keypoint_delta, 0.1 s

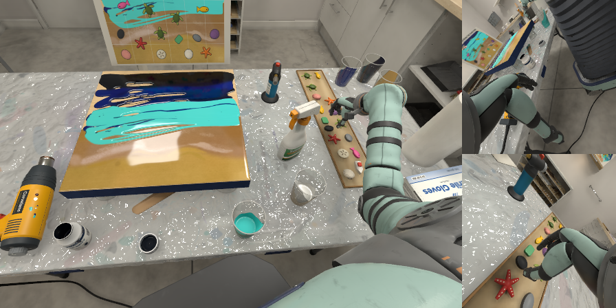R 386 553 533, -1 100 0, -17 0 99, 28, tips 13 11 104, 13 67 105, 5 36 62. L -564 511 -91, 6 100 -5, -66 0 -75, 81, tips 13 16 100, 18 -95 101, 3 -95 102. Base. Head -25 50. Camera 613, 4 83 56, 100 -5 0

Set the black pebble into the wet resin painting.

R500507500501499500501499500t500500500i500499500m500500501 L500500500t500500500i500500500 B500500500 E501500
